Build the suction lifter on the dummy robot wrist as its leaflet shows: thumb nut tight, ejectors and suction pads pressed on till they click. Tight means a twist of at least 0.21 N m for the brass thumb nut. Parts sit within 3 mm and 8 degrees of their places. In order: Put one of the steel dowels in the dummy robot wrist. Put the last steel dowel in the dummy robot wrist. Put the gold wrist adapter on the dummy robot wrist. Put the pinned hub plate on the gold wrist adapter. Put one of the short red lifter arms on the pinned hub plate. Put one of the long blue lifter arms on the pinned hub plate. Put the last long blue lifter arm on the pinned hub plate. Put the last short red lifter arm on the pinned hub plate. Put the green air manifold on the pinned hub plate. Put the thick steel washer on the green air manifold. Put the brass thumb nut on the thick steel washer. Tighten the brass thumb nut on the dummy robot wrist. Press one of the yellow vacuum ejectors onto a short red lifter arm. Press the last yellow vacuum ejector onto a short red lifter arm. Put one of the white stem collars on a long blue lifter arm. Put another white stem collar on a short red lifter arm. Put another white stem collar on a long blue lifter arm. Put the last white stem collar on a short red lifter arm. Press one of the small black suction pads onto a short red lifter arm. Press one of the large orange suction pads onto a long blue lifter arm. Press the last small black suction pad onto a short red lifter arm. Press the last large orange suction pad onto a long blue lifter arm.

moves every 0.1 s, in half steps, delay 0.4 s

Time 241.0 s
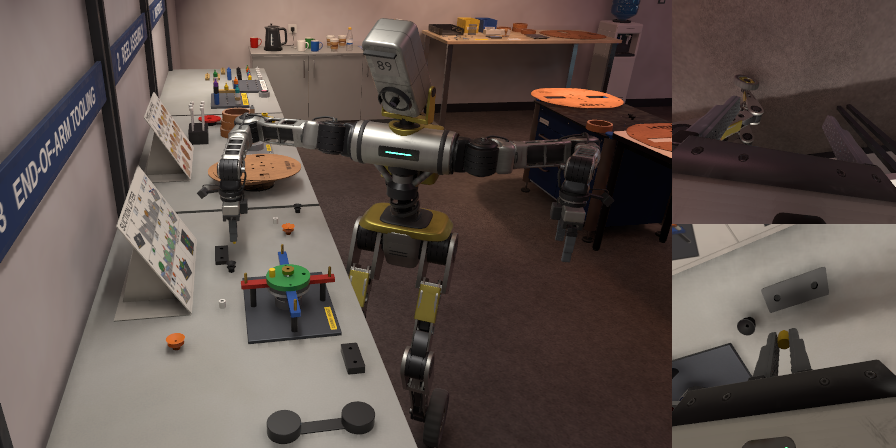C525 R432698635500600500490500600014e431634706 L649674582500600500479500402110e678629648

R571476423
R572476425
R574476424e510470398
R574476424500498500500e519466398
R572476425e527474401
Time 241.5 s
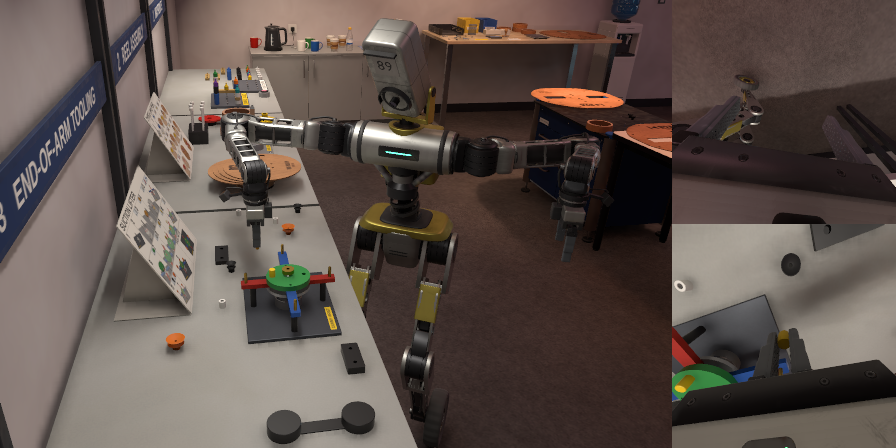C525 R450692616500600501490499600014e426628686 L649674582500600500479500402110e678629648

R572478425e534478404
R568484426e539482411
R561494436e541488423
R550506450
R530516469
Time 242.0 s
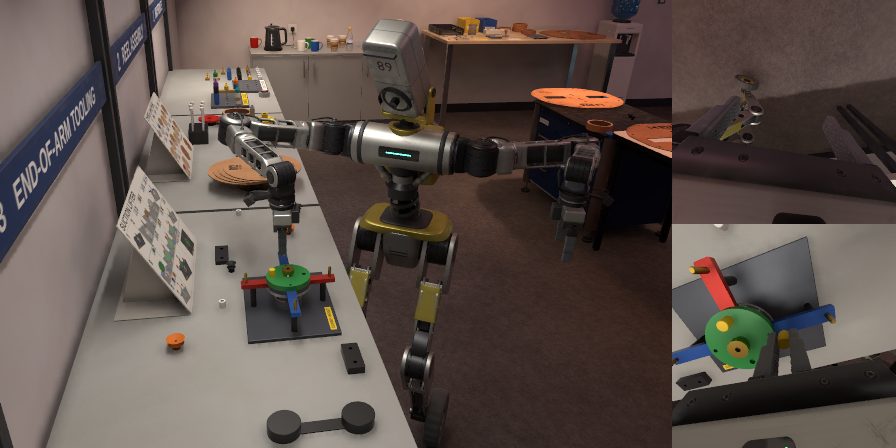C525 R470685595500600501490499599014e430621657 L649674582500600500479500402110e678629648

R513520485
R502516495
R499510498
hold
hold
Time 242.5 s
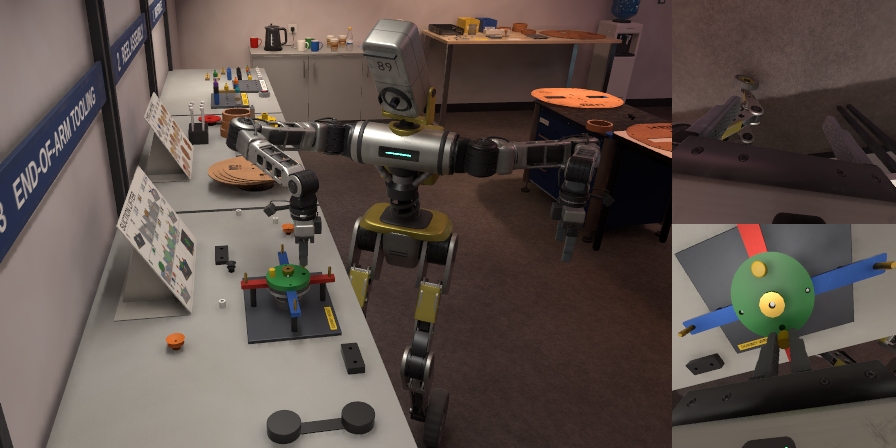C525 R483686581500600501490499599014e439619637 L649674582500600500479500402110e678629648

hold
R500502500
hold
R500506500
R500508500
R498510501
R500510500
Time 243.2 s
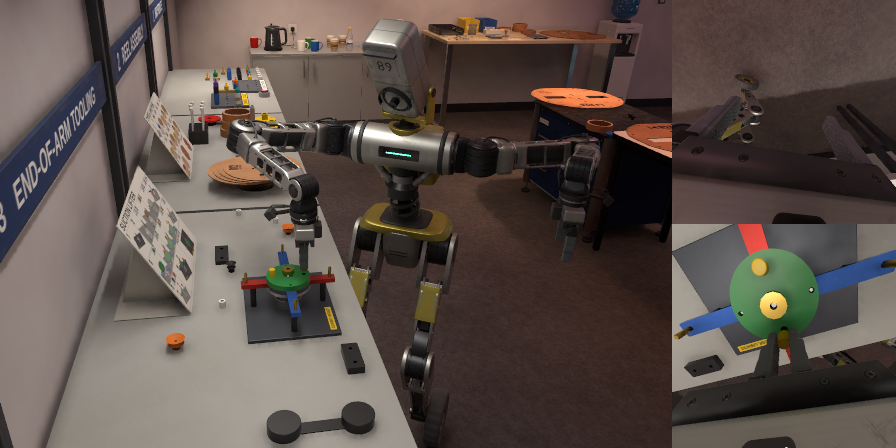C525 R483688581500600501490499599014e440620637 L649674582500600500479500402110e678629648

R501510502
R500510500
R500510500
R500510500
R500510500
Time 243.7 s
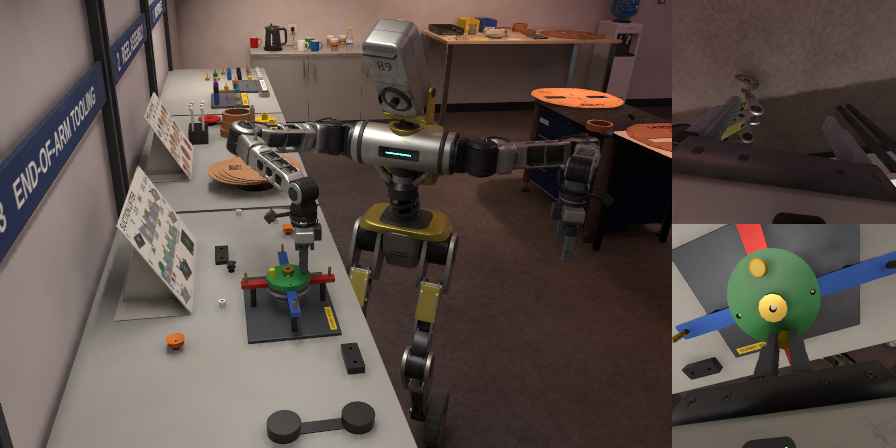C525 R483690581500600501490499599014e440621636 L649674582500600500479500402110e678629648

R500512500
R500516500499500498500
R500522500
R500526500
R500530500
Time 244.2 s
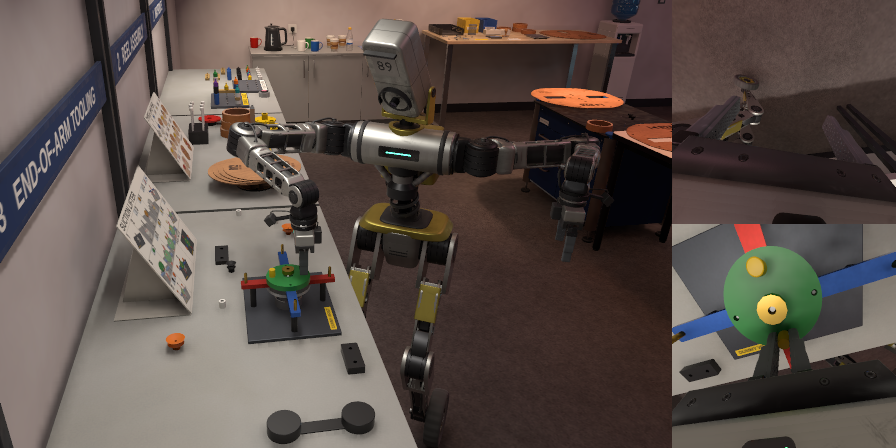C525 R483692581500600500490500599014e440622636 L649674582500600500479500402110e678629648

R500532500
R499502498
hold
hold
hold
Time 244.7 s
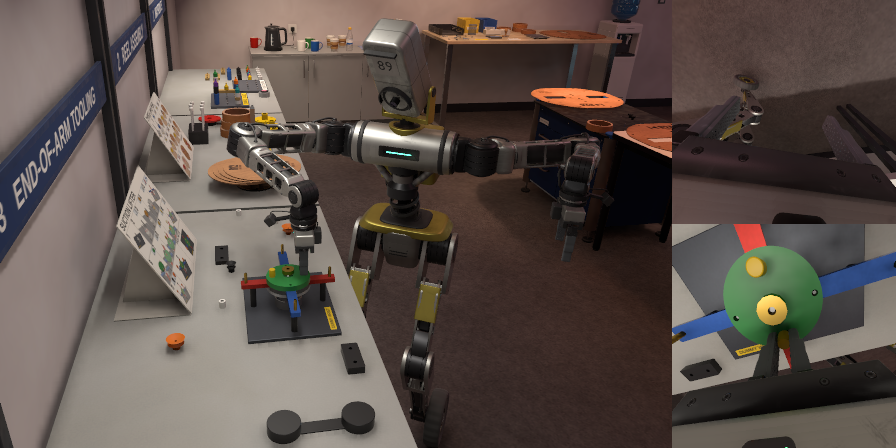C525 R483692581500600499490501599014e439622636 L649674583500600499479499402110e678629648

hold
hold
R500500500
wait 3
R500500500500500500521
hold
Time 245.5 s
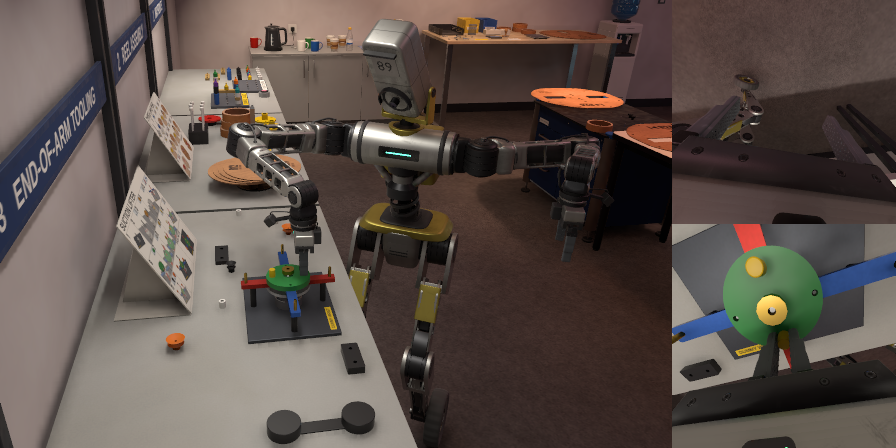C525 R483693581501600500490500599014e439622637 L649674582500600500479500402110e678629648

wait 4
R500494500
R500478500
R492464508
R465462529
R437470550
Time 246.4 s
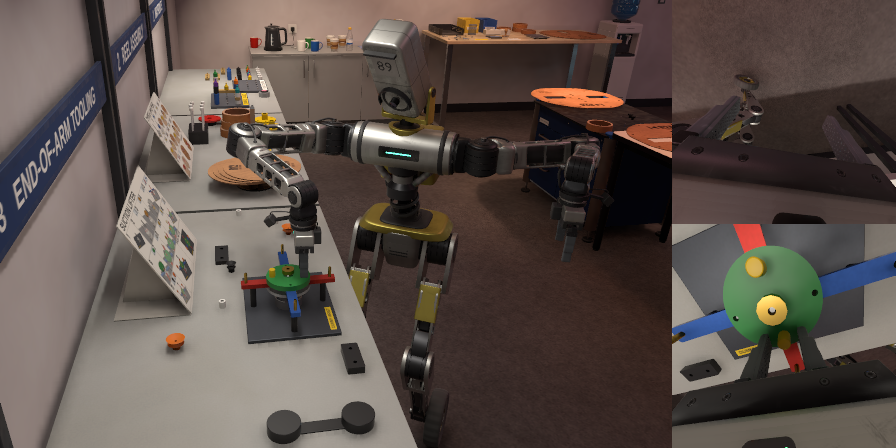C525 R483693581501600500490500599035e439622637 L649674582500600500479500402110e678629648

R421488563
R414504568
R413512571
R413514571
R415514570
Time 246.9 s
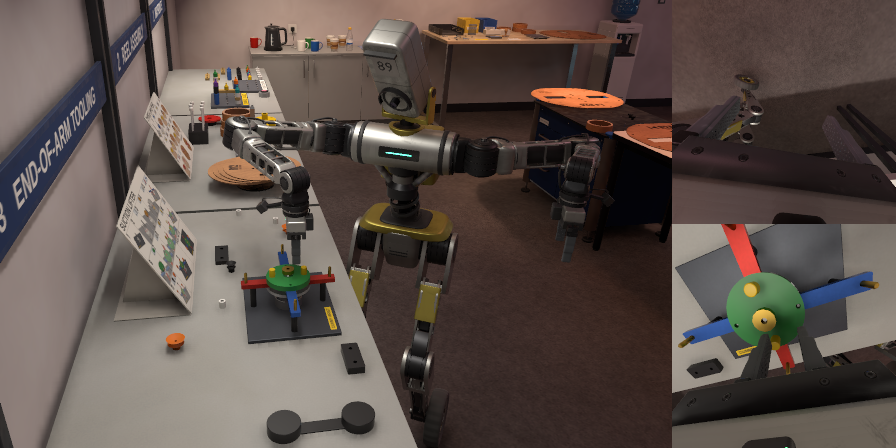C525 R473684588501600499490501599035e432620651 L649674582500600500479500402110e678629648

R415514570
R416516572
R420516577501500502500
R426514580
R430514585
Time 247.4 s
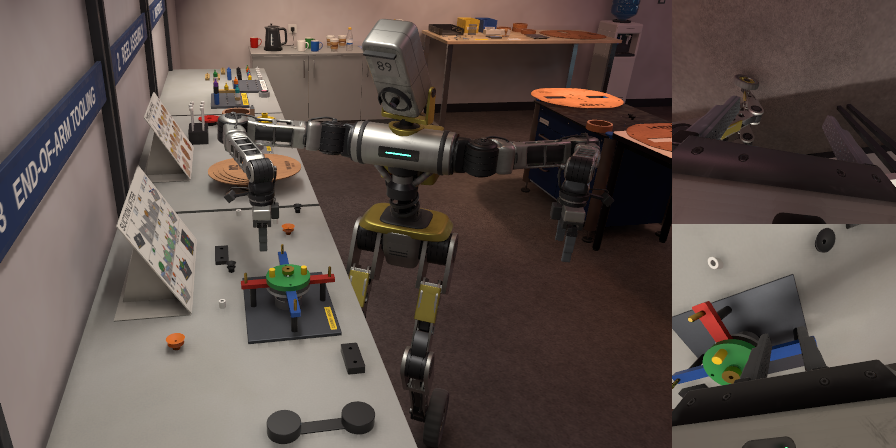C525 R452687606501600499490501599035e426625673 L649674582500600500479500402110e678629648

R437516591
R445516594e537532591
R453516597e542536586
R459516601e550532583
R468516606e558526582
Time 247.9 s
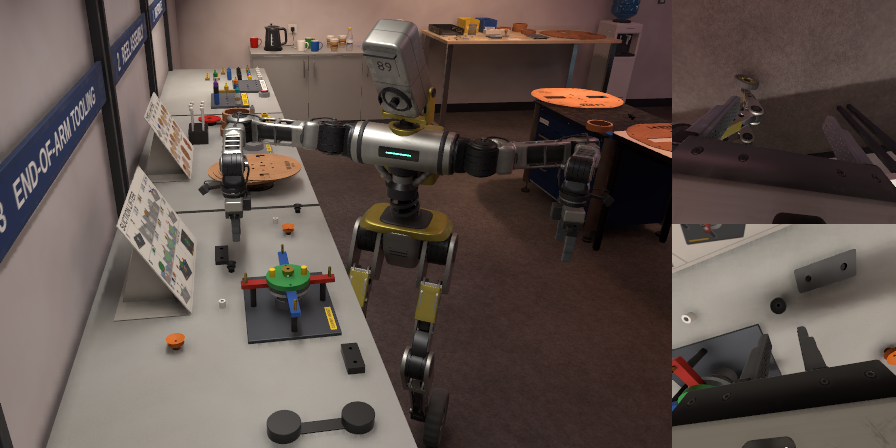C525 R431691628501600499490501599035e429632700 L649674582500600500479500402110e678629648

R477514608e565524579
R484514608e569518572
R491514609e573514566
R498514610e577510560
R502514610e581506556
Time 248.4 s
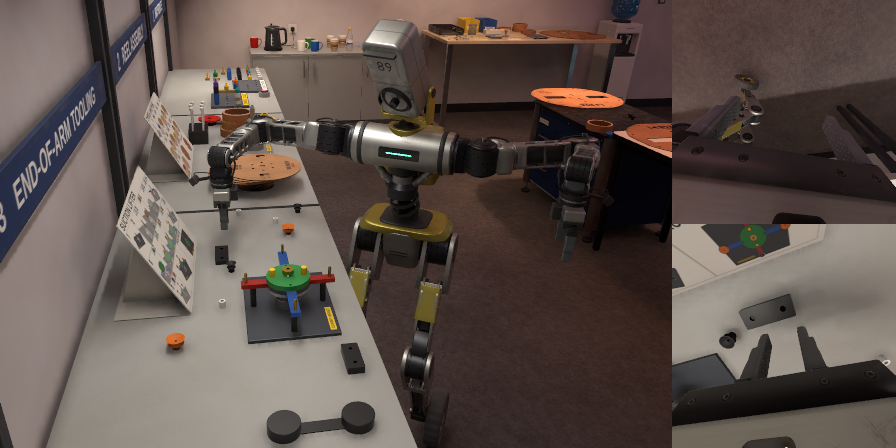C525 R419696655501600500490501599035e442641724 L649674582500600500479500402110e678629648

R504514609e579504546
R504514609e575502537
R505514605e571494532
R505516596e553456527
R503516582e528398518 Le499502498
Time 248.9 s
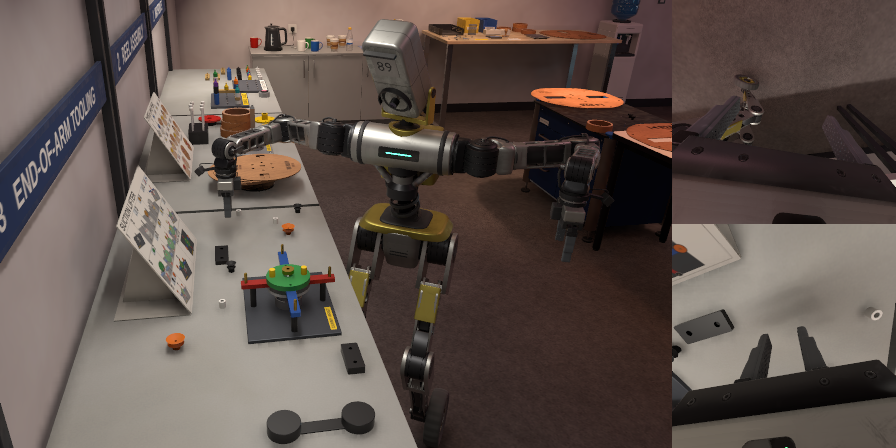C525 R418699685500600499490501599035e463644742 L649674582500600500479500402110e678629648

R503514571e509374505
R501514552e498410495
R501514532501502502500e500460496
R500510515e502488499
hold
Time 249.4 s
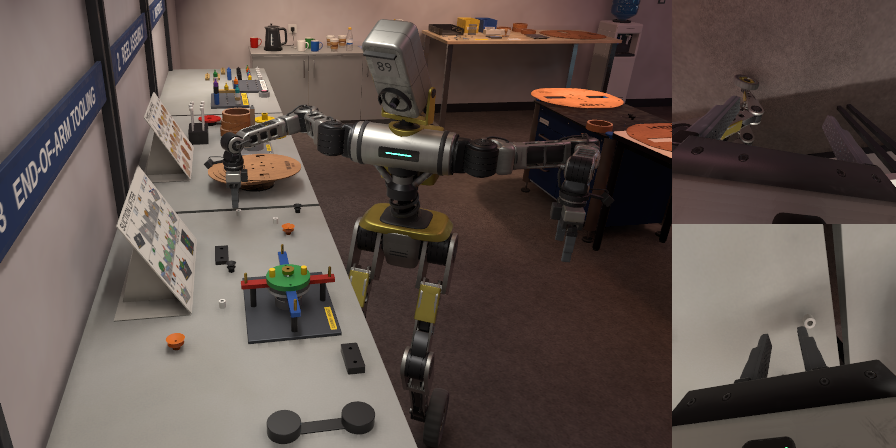C525 R419704714500600500489500599035e479627750 L649674582500600500479500402110e678629648

R500500500
hold
hold
hold
R500516500499500498500e489496496
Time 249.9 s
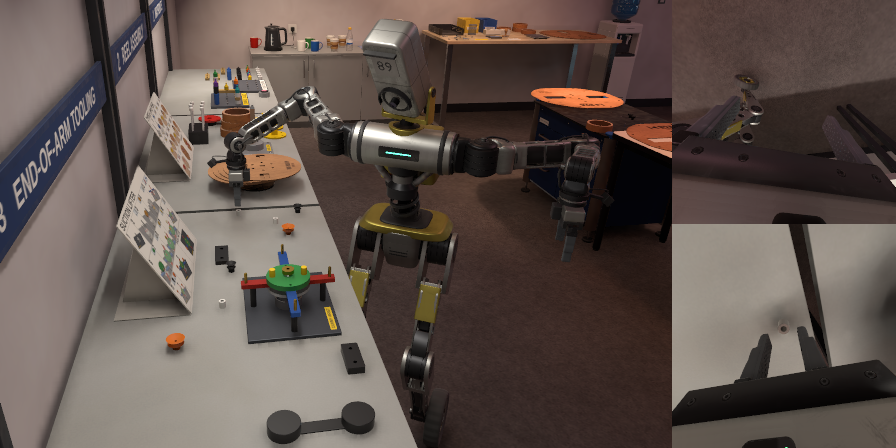C525 R420706721500600500490500600035e479622749 L649674582500600500479500402110e678629648

R500532500e475484489
R499540498e470484487
R502540499e473488488
R502530499e481490491
R500518500e483490490
R500508500
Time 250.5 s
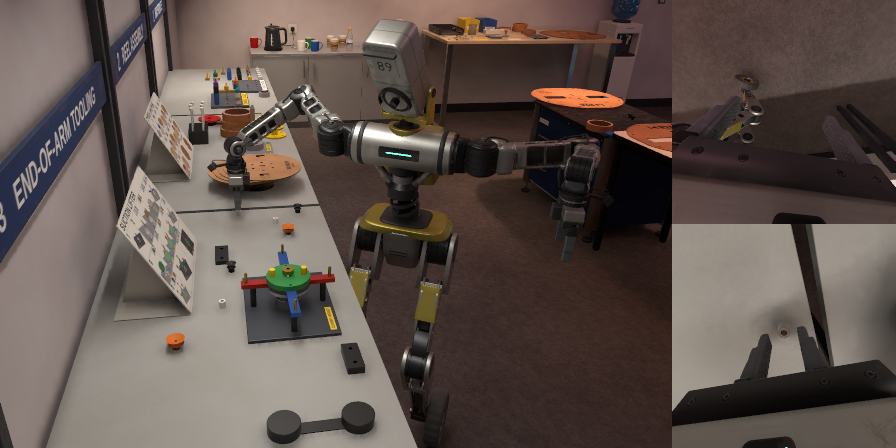C525 R420711721501600500490500600035e477620748 L649674582500600500479500402110e678629648

hold
R500500500
hold
R500500500500500500464
hold
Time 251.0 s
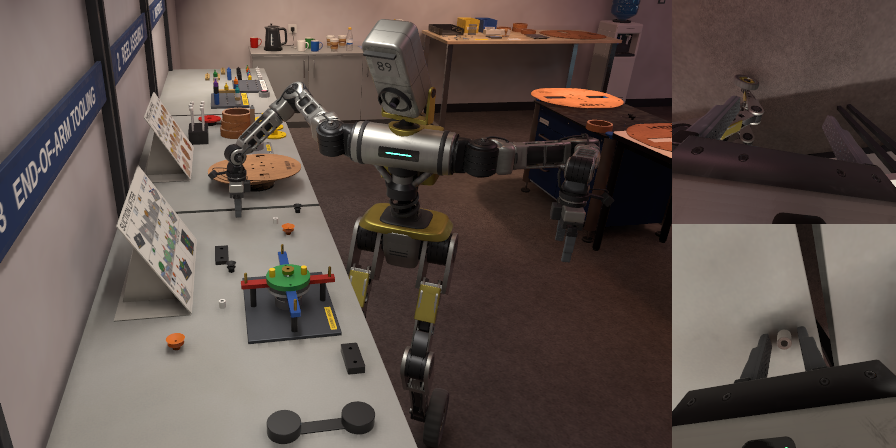C525 R420717720501600500490500600035e471618745 L649674582500600500479500402110e678629648

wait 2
R500498500
R502484495e500482496
R506468484
R520458456
R532458429
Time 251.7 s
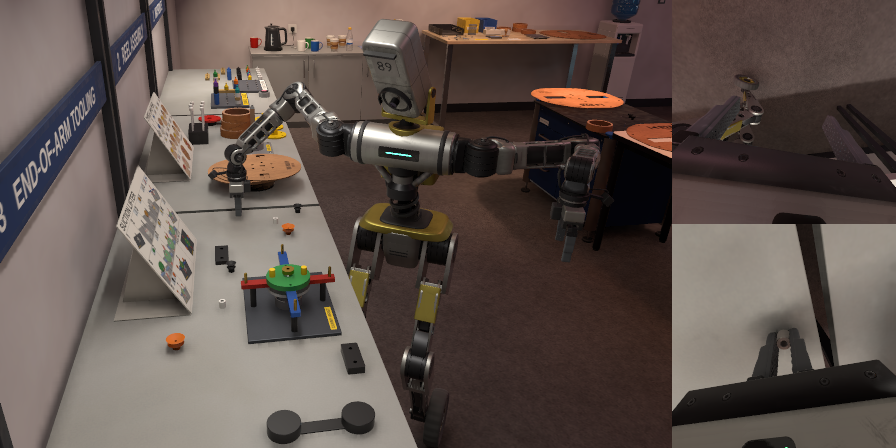C525 R420717720500600500490500600016e471618745 L649674582500600500479500402110e678629648

R540464412
R543470405e487484490
R544474402e477494488
R544476402e465500480
R544478402e457504477
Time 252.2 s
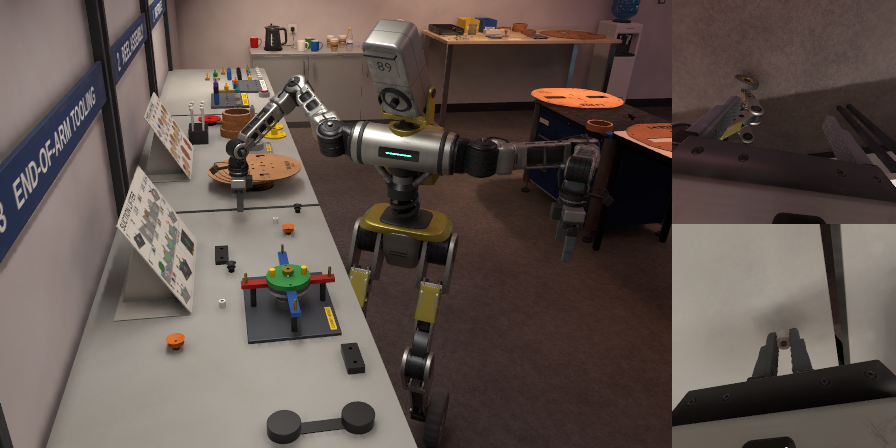C525 R424708711500600500490500600016e472611744 L649674582500600500479500402110e678630648

R544476402e451512473
R544476402e442520467
R546478401e432528460
R544478402e427536447
R544476402e423544433
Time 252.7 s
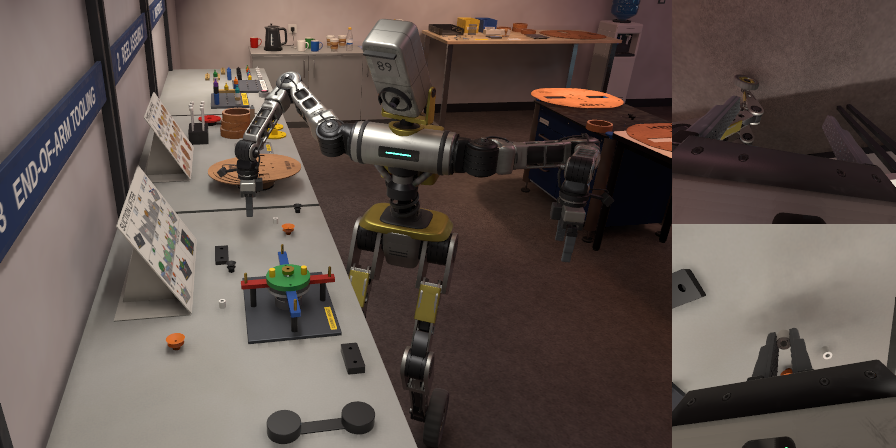C525 R435701685500600500490500600016e464609739 L649674582500600500479500402110e678629648

R544476402
R544476402
R544478402
R544478402
R544478402500498500500
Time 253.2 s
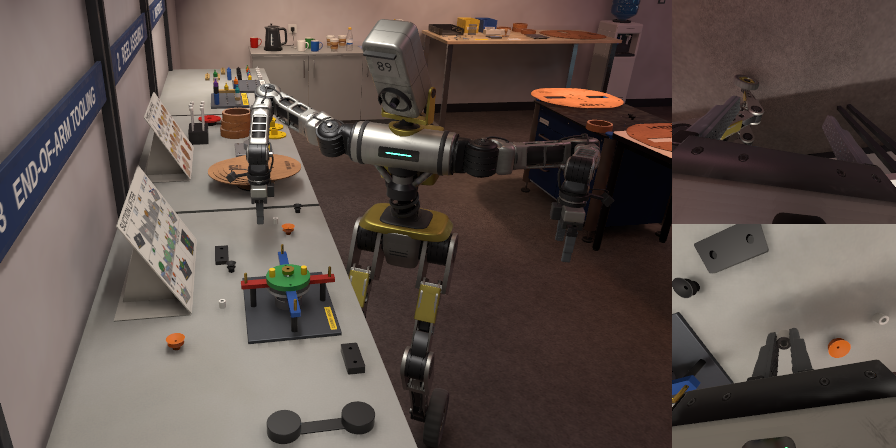C525 R447694658500600500490500600016e445617726 L649674582500600500479500402110e678629648

R543478405
R537482416
R531490432
R523498453
R514504472
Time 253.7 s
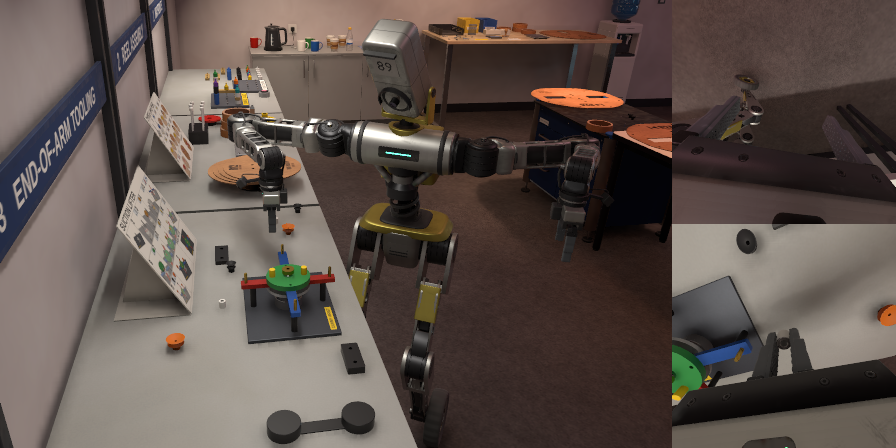C525 R459688631500600500490500599016e428634696 L649674582500600500479500402110e678629648

R505508487e501498487
R500508496
R500504500
hold
hold
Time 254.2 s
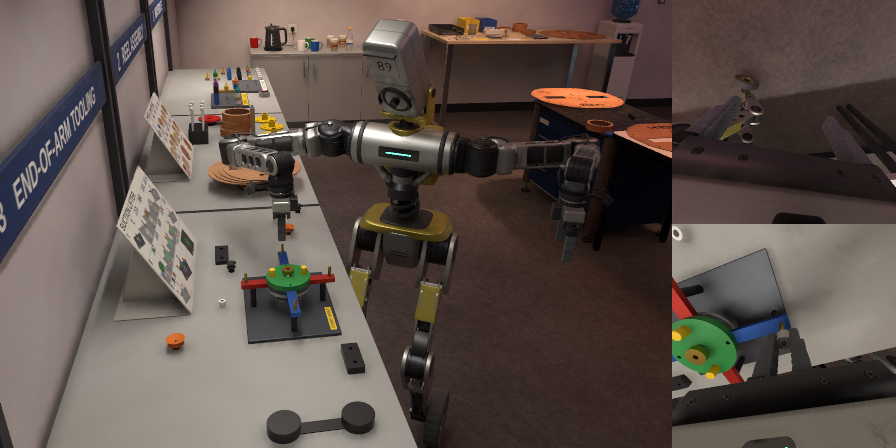C525 R466685614500600500489500599016e427642673 L649674582500600500479500402110e678629648

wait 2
R498504501
R498506501
R500508500
R500510500
R500512500
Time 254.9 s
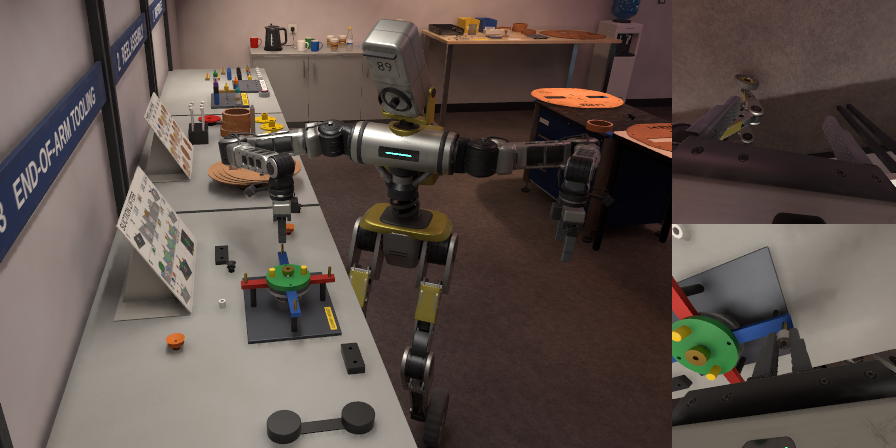C525 R467687614500600500489500599016e427642673 L649674582500600500479500402110e678629648

R500510500
R500510500
R500510500
R500510500
R500510500
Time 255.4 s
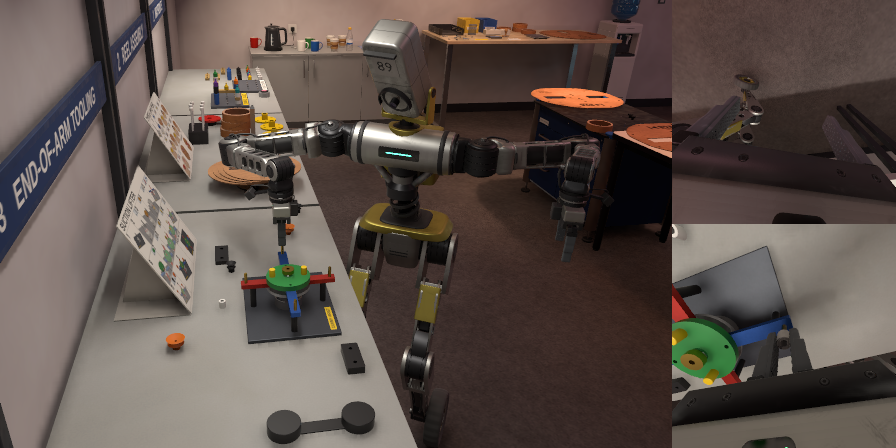C525 R466689614500600500489500599016e427642674 L649674582500600500479500402110e678629648

R500512500
R500510500
R500510500
R500510500
R500510500
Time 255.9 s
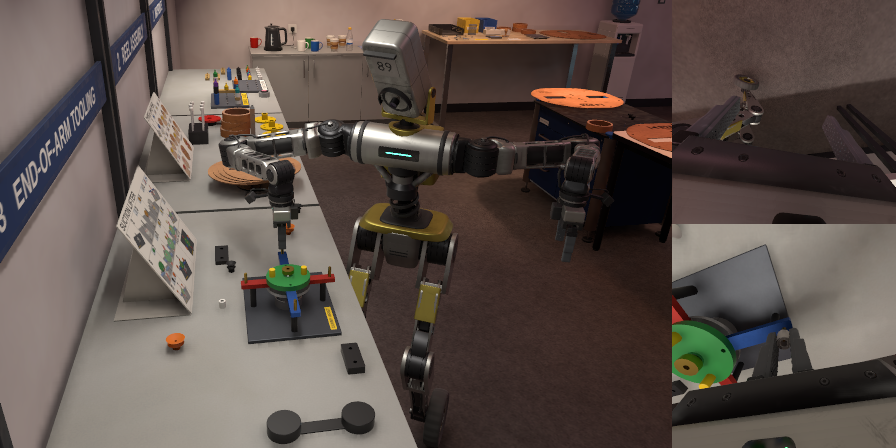C525 R466692614500600500489500599016e427643674 L649674582500600500479500402110e678629648

R500510500
R500510500
R500508500
hold
hold
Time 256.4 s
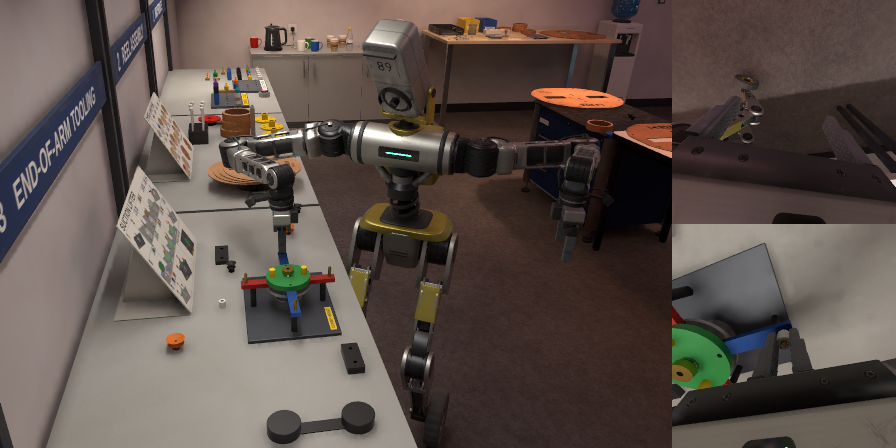C525 R466695614500600500489500599016e427644674 L649674582500600500479500402110e678629648

R500500500500500500520
hold
hold
hold
R500498500
